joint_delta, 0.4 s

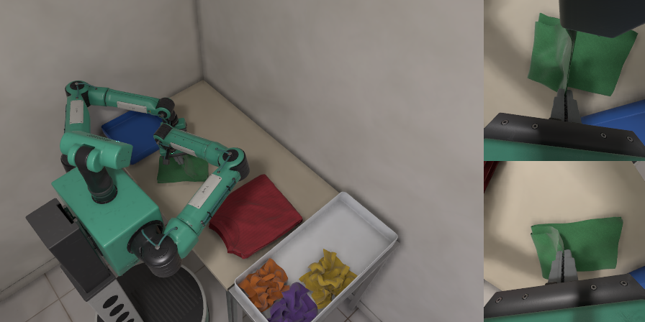R joints 95 -10 -102 92 -97 82 -127, 452 188 125, 20 -5 -98, -76 62 -19, 2. L joints 86 64 -95 116 -93 71 103, 526 281 124, 10 -19 -98, -76 62 -20, 3. Torso joints 647. Base. Camera -114 -799 1543, 43 44 -79, 72 -69 0

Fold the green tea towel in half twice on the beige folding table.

R481442463485473492550498 L477563458538461423478497 B500500500
